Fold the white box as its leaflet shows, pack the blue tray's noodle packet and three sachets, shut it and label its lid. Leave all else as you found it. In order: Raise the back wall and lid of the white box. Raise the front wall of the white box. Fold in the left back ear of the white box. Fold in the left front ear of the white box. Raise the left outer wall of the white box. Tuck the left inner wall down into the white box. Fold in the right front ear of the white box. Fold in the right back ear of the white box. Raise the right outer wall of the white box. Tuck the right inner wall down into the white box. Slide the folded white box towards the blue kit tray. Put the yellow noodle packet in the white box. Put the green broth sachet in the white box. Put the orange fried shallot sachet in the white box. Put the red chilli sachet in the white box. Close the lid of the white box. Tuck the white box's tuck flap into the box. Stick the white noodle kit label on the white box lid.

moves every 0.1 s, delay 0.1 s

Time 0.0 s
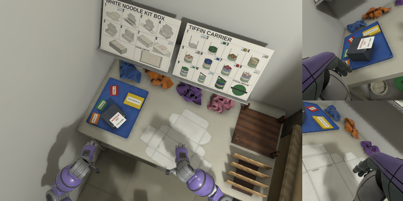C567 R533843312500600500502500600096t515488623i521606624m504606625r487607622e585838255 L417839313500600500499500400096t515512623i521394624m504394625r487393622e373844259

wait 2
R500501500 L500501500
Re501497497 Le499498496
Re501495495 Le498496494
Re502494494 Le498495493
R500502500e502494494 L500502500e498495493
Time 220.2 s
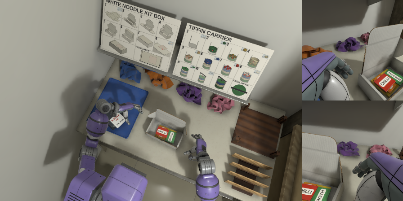C567 R551843330455586523545500589096t515490624i521603625m504604625r488604622e563844235 L470848372543581460431500428088t515505624i521401625m504402626r487401621e407845314

Re464520524
Re464516525
Re464511525
Re474507519
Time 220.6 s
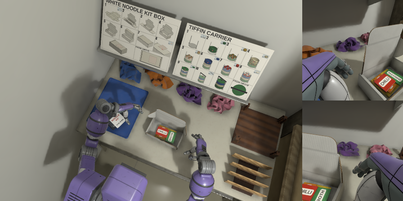C567 R551843330455586523545500589096t515490624i521603625m504604625r488604622e548853245 L470848372543581460431500428088t515505624i521401625m504402626r487401621e407845314

hold
hold
R500499500
hold
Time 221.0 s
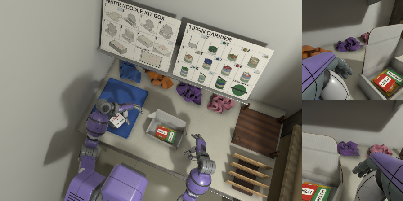C567 R551843330455586523545500589096t515490624i521603625m504604625r488604622e541855250 L470848372543581459431500428088t515505624i521401625m504402626r487401621e407845314

R498498501500500499500t500505501i500499500m500498500r500499500
R486486511500500492500t500511501i500493500m500493500r500493500e510491508
R471472522499499484500t500514501i500488500m500488500r500489500e513482523
R462465528499499481500t500512500i500488500m500488500r500489500e513474535
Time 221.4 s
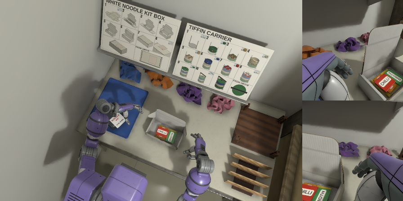C567 R548840332459589523545498589091t515495625i521601625m504601625r488602622e543853251 L470848372543581460431500428088t515505624i521401625m504402626r487401621e407845314

R461465528499499480500t499510500i500488500m500488500r500489500e511469540
R463466527499499480500t499511500i500488500m500488500r500489500e509463542
R462465529499499480500t500512500i500488500m500488500r500489500e509453544
R466471533499501483500t500511500i500488500m500488500r500489500e508448540
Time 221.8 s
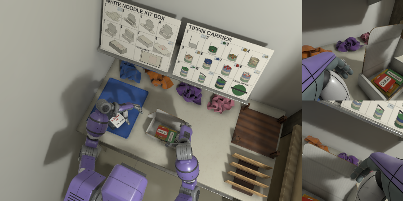C567 R533825344488597521541486590061t515509625i521585625m504586625r488588622e547840268 L470848372543581459431500428088t515505624i521401625m504402626r487401621e407845314

R473478539499502486500t500509500i500495500m500490500r500488500e504447536
R486497541500503492500t500502500i500495500m500495500r500495500e503459523
R498514539500504497500t500503500i500497500m500497500r500495499e503473512
R503520525500503500500t501507498i500494499m500497499e504487503
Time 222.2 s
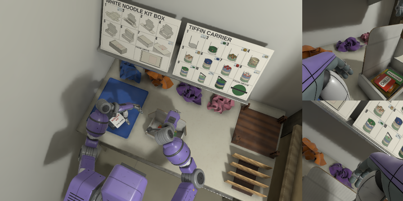C567 R522817360510598519540479589039t515520625i521575625m504573625r488574622e549818283 L470848372543581459431500428088t515505624i521401625m504402626r487401621e407845314

R501517509501501502500t500501500i500498500m500499500r500498500e505498497
R500515502t500500499e505505495
R500514500t500498500
R500509500t500499500
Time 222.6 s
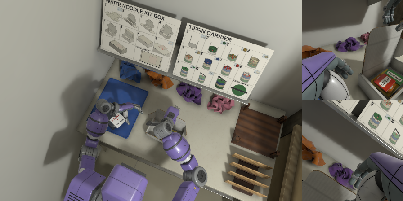C567 R523823367510598519543479588032t515524624i521570625m504571625r488572622e551815283 L470848372543581460431501428088t515505624i521401625m504402626r487401621e407845314

hold
hold
hold
Rt500504500i500495500m500495500r500494500
hold
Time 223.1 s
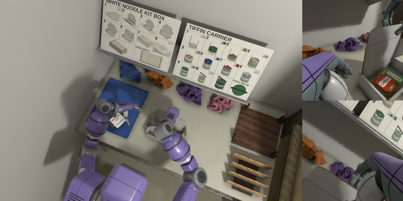C567 R523826367509598519543478588035t515522624i521571625m504572625r488572622e551817283 L470848372543581460431501428088t515505624i521401625m504402626r487401621e407845314

Rt500504500i500495500m500495500r500494500
Rt500504500i500495500m500495500r500494500
Ri500495500m500495500r500494500
Rt500504500i500495500m500495500r500494500
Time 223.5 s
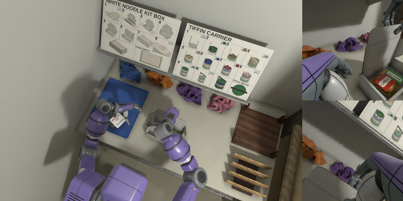C567 R523826367509598519543479588023t515527624i521564626m504565626r488564622e551817283 L470848372543581460431500428088t515505624i521401625m504402626r487401621e407845314

Rt500504500i500494500m500495500r500494500
Rt500504500i500494500m500495500r500494500
Rt500504500i500494500m500495500r500494500
Rt500504500i500494500m500494500r500494499
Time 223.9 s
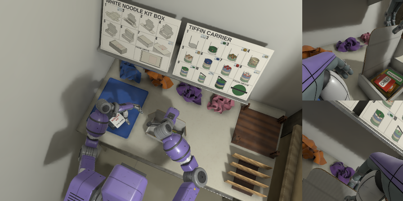C567 R523826367509598519543479588012t515531624i521557626m504559626r488557622e551817283 L470848372543581460431500428088t515505624i521401625m504402626r487401621e407845314

Rt500504500i500494500m500494500r500495499
Rt499504500m500494499
Rt499504500r500499500
Rm500498500
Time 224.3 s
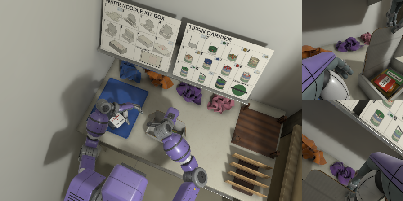C567 R523826367509598519543479588002t515535624i521552626m504552625r488552622e551817283 L470848372543581459431500428088t515505624i521401625m504402626r487401621e407845314

Rt501511497i499492497m500497499r500498499
Rt503523490i498485493m500494496r500496498
Rt504532484i498479490m501490494r501495498
Rm501491495
Ri502479490m501491495
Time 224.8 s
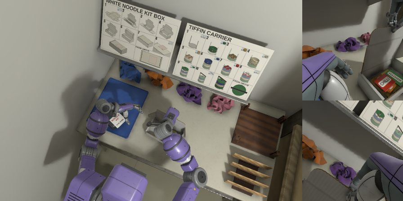C567 R523827367509598519543479588000t515539624i518551625m505551625r488551621e551817283 L470848372543581459431500428088t515505624i521401625m504402626r487401621e407845314

Ri499478489
hold
hold
R499500497503500498500
R495501490508500495500
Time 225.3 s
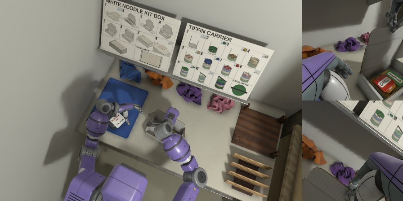C567 R523826367510598520543478588000t516539624i521551626m506551625r488550621e551817283 L470848372543581459431500428088t515505624i521401625m504402626r487401621e407845314

R493503485512500494500
R492504484514500493500
R492505485514500493500
R492506485514500493500
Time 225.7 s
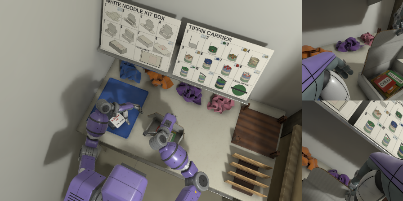C567 R520827361519591538540458582000t516539624i521551626m506551625r488550621e554822278 L470848372543581459431501428088t515505624i521401625m504402626r487401621e407845314

R493506486514500493500
R493507487514500493500e504511487
R494508488515500492500e504510487
R495509490515500492500
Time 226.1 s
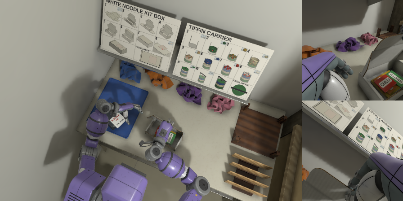C567 R517829356528578556534437570000t516539624i521551626m506551625r488550621e556828272 L470848372543581460431501428088t515505624i521401625m504402626r487401621e407845314

R495510490514500493500
R496511491514501493500
R497513492515501493500
R497515493514500493500e500510489
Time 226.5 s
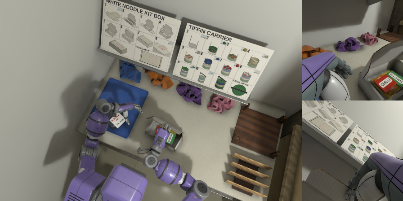C567 R515831352535560572526420553000t516539623i521551626m506551625r488551621e556833267 L470848372543581459431501428088t515505624i521401625m504402626r487401621e407845314

R498515494511500494500
R500512498
R502508501501500499500
hold
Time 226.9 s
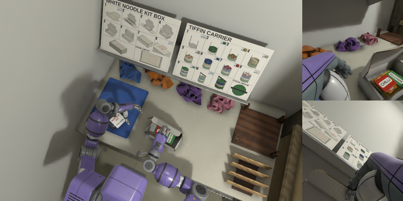C567 R514833350539546580520411542000t516540623i521551626m506551625r488551621e556837263 L470848371543581460431501428088t515505624i521401625m504402626r487401621e407845314

hold
R500513502499501500500
R498519502499502500500t501522491i498482492m499493497
R500522506t501517494i498485494m499494498
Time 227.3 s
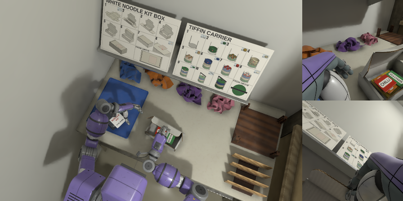C567 R514835350539545580520411541000t516539623i521551626m506551625r488551621e556837263 L470848371543581460431501428088t515505624i521401625m504402626r487401621e407845314

R504520510t500514495i499487495m499495499r500498499
R507518512t501513495i500489496m499497499
R508517514t501513495i500491496r500501500e499499503
R509517515t501513496i499493498m500496499r500502501e499498504
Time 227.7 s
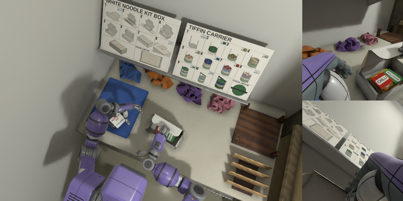C567 R514840353540545580520410540003t515534625i522550625m504553625r488550621e554839263 L470848371543581460431501428088t515505624i521401625m504402626r487401621e407845314

R508517515t501514496i499496499m500496499r500501501e499499503
R506513510t501515496i499497499
Rt501514496
R500501499t501512497i499493498
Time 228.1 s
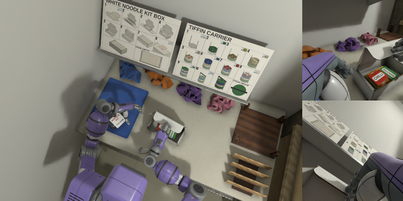C567 R516843357540545580520410540007t515532626i521551626m503557627r488551622e553839264 L470848371543581460431501428088t515505624i521401625m504402626r487401621e407845314

R498495495497500502500
R498491493496500502500
R497488493496500502500r500499499
R497485495496501502500i500491497
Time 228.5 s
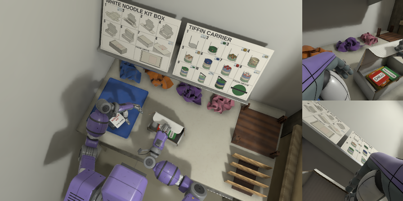C567 R515840355539548579521412543003t515535625i521552626m503554627r488551622e554838264 L470848372543581459431501428088t515505624i521401625m504402626r487401621e407845314

R499485497495501502500m501497498
R500490499496500502500i499490497
Re502496503
R500500500t500507498i499493498m500499500r500501500
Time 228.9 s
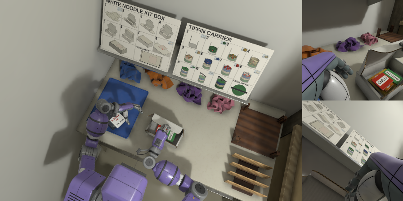C567 R515835353538553576523415547000t515536625i522551626m504552625r488550621e555837265 L470848372543581460431501428088t515505624i521401625m504402626r487401621e407845314

hold
Ri499492497 L503500503501499498500t500496500i500503500m500502499r500503500
L515501515506495490500t500490500i500509500m500508499r500509500
L530504526510492483500t500487500i500512500m500512500r500513500
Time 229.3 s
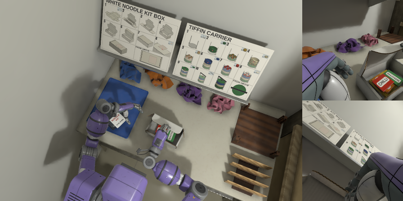C567 R515835353538553576524415547000t515536625i521550626m504552626r488551621e555836265 L472848373546580462432504427084t515502624i521403625m504403625r487402621e407845314

L541507522509492484500t500487500i500512500m500513500r500513500
L545509512507494488500t500489500i500512500m500512500r500512500
L536506500504496494500t500495500i500505500m500505500r500505500
L524502493t500496500i500505500m500505500r500505500
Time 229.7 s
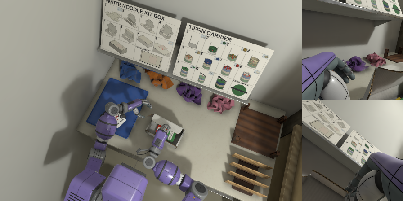C567 R515835353538553576524415547000t515536625i521550625m504551625r488551621e555836265 L487850381564573475442525423057t515489624i521417625m504417625r487417621e418850311

L519500490t500497500m500501500r500502500
L518500490t501484498i500509499m500505499r500505500
L520500489t503470493i500516497m500507498
Ri500494498m500501501r500501500 L519500490t504468492i500517497m500508498
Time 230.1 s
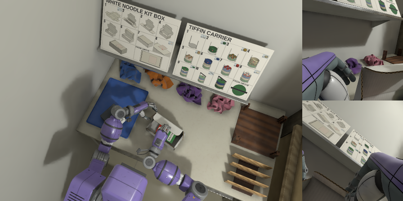C567 R515835353538553576524415547000t515536625i521550625m504551625r488551621e555836265 L498851377565572477443527422042t514481624i521425625m504422625r487422621e423852308

Rm500498499 L519500492t501510502i500495501m500498501r500498500e506500498
L520499492t499522504i501492501e502498501
L513500494t498528504i501491501e500498502
Lt499510501i502494501
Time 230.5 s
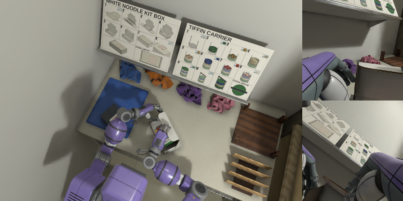C567 R515835353538553576524415547000t516534625i521550626m504550625r488552621e555836265 L506851374566572478444527422045t515482625i520422625m504422625r487422621e426852308

Lt500500499
hold
Lt500497499i501501499
Lt500496500i500501499m500503500r500503500
L501500499t500491500i500507499m500509500r500509500
L501500498t500488500i500512500m500512500r500512500
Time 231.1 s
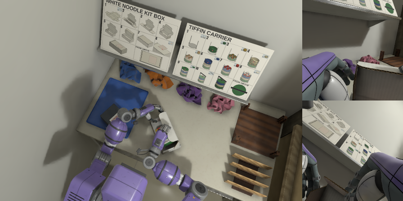C567 R515835353538553576524415547000t516534625i522550626m504549624r488552621e555836265 L506851374566572478444527422050t515485624i521418625m504422625r487422621e425852308

L501501497t500489500m500512500r500512500
Rt498509498r500501500 Lt500491500i500512500m500512500r500512500
L500502497t500491500i500513499m500507500r500505500
L500502497t500491501i500513500m500505500r500505500
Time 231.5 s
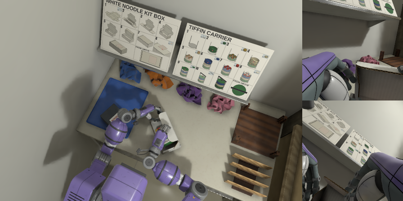C567 R515835353538553576524415547000t516534625i522550626m504549624r488552621e555836265 L506851374566572478444527422026t515472624i521427626m504436625r487436622e425852307

L501501498t500498500i501512500m500503500r500503500
Lt500497500i501506500
Lt500498499m500501500
Lt500492498i500503498m500502499
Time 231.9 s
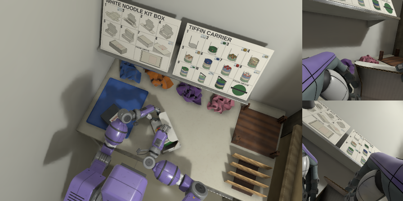C567 R515835353538553576524415547000t516534625i522550626m504549624r488553621e555836265 L506851373566572478444527422011t515466625i521439626m504442625r487441622e425852307

Lt501486495i499507497m500504498
Lt502482493i499510496m500505497
Lm500504498
Rt497508497r500501500
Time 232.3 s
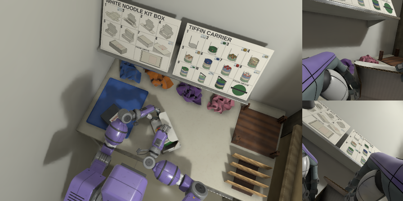C567 R515835353538553576524415547000t516535625i522550626m504549624r488553621e555836265 L506851373566572478444527422000t516455621i520444624m504446623r487442622e425852307

L498500502502504500500t501496499i500503499m500498501r500498501
L494500508507510502500t500515505i501487503m500484504r500486502
L491499514510515503500t499540505i501470503m500464503r500471502
L493498519511517504500t499548503i500463502m500461501r500468500
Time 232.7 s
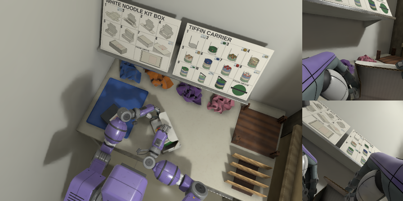C567 R515835353538553576524415547000t516534625i522550626m504549624r488554621e555836265 L505851374563574476438530428000t516455621i521443624m504443624r487438623e424851310

L498496520512516504500t500537500i500468499m500473499
L505494519512516504500i500483497m500487498r500486498
L511495513511516504500i500495499
L515494508511516504500m500498500r500496499
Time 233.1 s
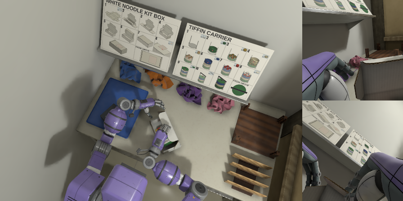C567 R515835353538553576524415547000t516534625i522550626m504549624r488554621e555836265 L504850382552582475420536452083t515502625i521403626m504405626r487406623e427840321

L514495501512516504500
L512496494512517504500
L508499487510515503500
L504501482508512503500
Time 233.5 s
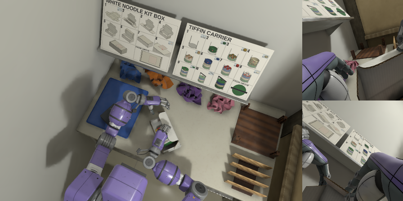C567 R515835353538553576524415547000t516534625i522550626m504549624r488554621e555836265 L509848383541589478409537480086t515504625i521403626m504402625r487402622e434829328

L499503482505507502500
L495504488502503501500
L491504494501501499500
L488504499500500496500
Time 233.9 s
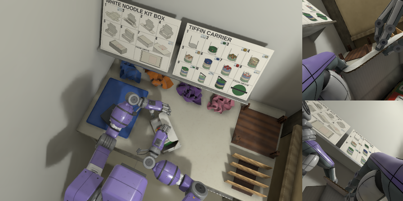C567 R515835353538553576524415547000t516534625i522550626m504549624r488554621e555836265 L510849377536591481407535494086t515504625i521402626m504402625r487402622e433832327

L487504502501499494500
L486503502502499494500i501502500
L486504501502499493500
L486504500502499493500
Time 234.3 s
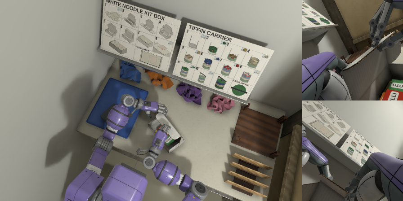C567 R514835353538553576524415547000t514534625i522549625m504549624r488554621e555836265 L504850376542589484409542494087t515504625i521401625m504402625r487402622e428836324

L486504499504499493500i500502501
L485503498505498492500i500503501
L485504496505498492500
L486504495506498493500
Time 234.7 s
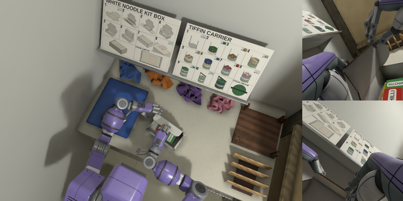C567 R515835353538553576524415547000t513535625i522549625m504550625r488554621e555836265 L498851376552585490415552495087t515504625i521401625m504403625r487402622e423842319

Rt502508498m500498499 L490503496506498495500i500503501
L495502498503499497500
Li501503500
Li501503500
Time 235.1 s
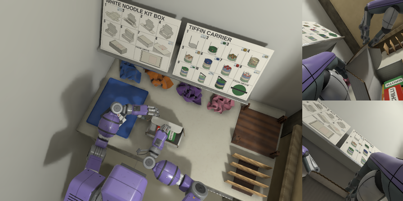C567 R515835353538553576524415547000t513534625i522548625m504550625r488554621e555836265 L494852375559581497419559497086t515504625i521402626m504403626r487402622e419847314

hold
L500499500501501499500t500496500i500504500m500505500r500505500
L501495500503501497500t500491500i500509500m500510500r500510500
L501494501502499497500t500490500i500512500m500512500r500512500
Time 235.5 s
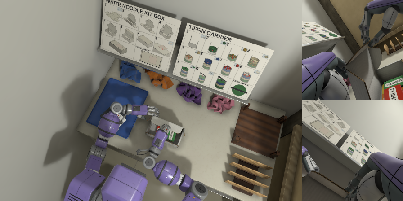C567 R515835353538553576524415547000t513534625i522548625m504550625r488554621e555836265 L494852375559581497419559497084t515503625i521405625m504403626r487403622e419847314

L502496500497495498500t499490500i500512500m500512500r500512500
L502499499492490499500t499490500i500512500m500512500r500512500
Rt503508498 L502501498490488500500t500490500i500505500m500505500r500505500
L503501498490487500500t500492500i501500500m500505500r500505500
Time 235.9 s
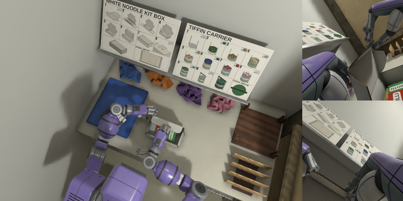C567 R515835353538553576524415547000t513535625i522549625m504550625r488554621e555836265 L495851375562579499422561489057t515491625i521419625m504418626r487418622e418849312

L505501497490486500500t500497499i500503499m500501499r500504500
L507501495491488501500t501481496i500515498m500509498r500502500
L510502494492490501500t503467491i499523496m500512497
Rt503508498m501497498 L513502494i499520496m500512498r500506500
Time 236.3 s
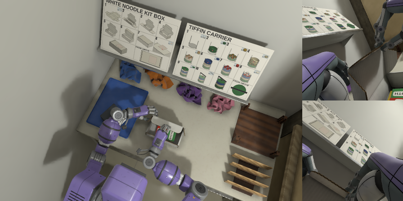C567 R515835353538553576524415547000t514535625i522549625m504550625r488554621e555836265 L497851374561579499426557465043t514482624i521425625m504424625r487424622e418853307

L514502493500501500500t500512502i500493501m500495501r501500500
L513502493502503500500t500523504i501488502m500491502r500499500
L509502495t500527504i502486502m500491502
Lt501518502
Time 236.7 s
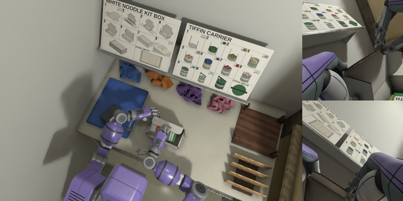C567 R515835353538553576524415547000t514534625i521548625m505549624r488554621e555836265 L502851371562579499427556461035t514476623i520426625m504427624r488425622e420854305

Li500501500
Lt502503500
Lt502498500
Rt504509498 Lt502495499
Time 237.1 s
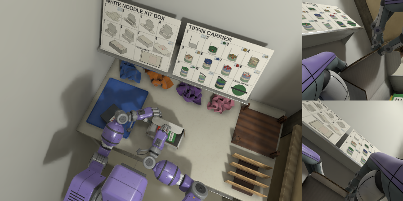C567 R515835353538553576524415547000t514534625i521549625m505549624r488554621e555836265 L502851371561579499427556462057t514494625i521421626m504424625r487423622e421854305

Lt502493499
Lt502492499
Lt501491500i500501500
Lt501492500
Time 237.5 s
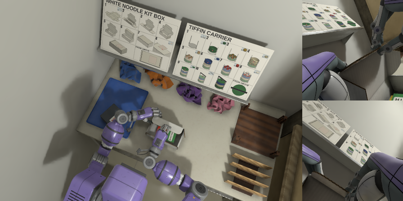C567 R515835353538553576524415547000t515535625i522549625m505549624r488554621e555836265 L502851371561579499427556462051t515490624i521423626m504424625r487423622e421854305

Lt501492500
Lt500496500i500502500r500501500
Lt500492499i500505499m500502500r500506500
Lt500493499
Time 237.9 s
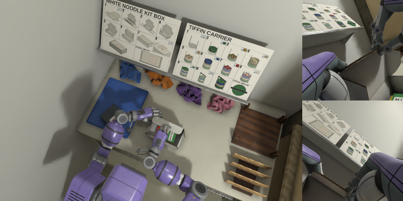C567 R515835353538553576524415547000t515535625i522549625m505550624r488554621e555836265 L502851371561579499427556462046t516485624i521424626m504424625r487423622e421854305

L500501499498498500500t500492499i500506499m500503499r500506500
L500502496492491500500t500492499i500507499m500503499r500504500
L501503494490487499500t501492499i500507499m500503499
L503502495494492499500t502492499i500509499m500503500r500502500
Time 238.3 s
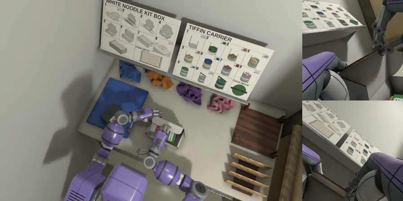C567 R515835353538553576524415547000t515535625i522549625m505549624r488554621e555836265 L502851371562579499429554455039t514480624i521426625m504427624r487430622e421855303

L506500496t503493499i500511498m500503500r500502500
L508499497500501501500t503492499i500511498m500503500
L507500496t502491499i500511498m500504500r500502500
Lt502490498i500510499r500502500
